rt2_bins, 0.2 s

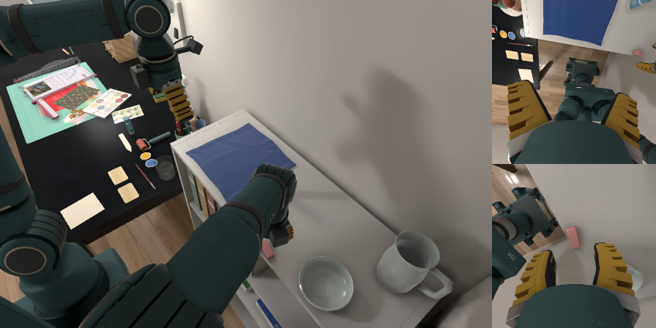R 482 -113 67, 0 0 -100, 96 -29 -1, 55. L 433 170 292, 0 0 -100, 0 -100 0, 87. Camera 250 -358 689, 39 55 -74, 80 -60 -2

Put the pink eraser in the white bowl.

0 130 131 116 128 130 144 97 128 128 128 128 128 128 1
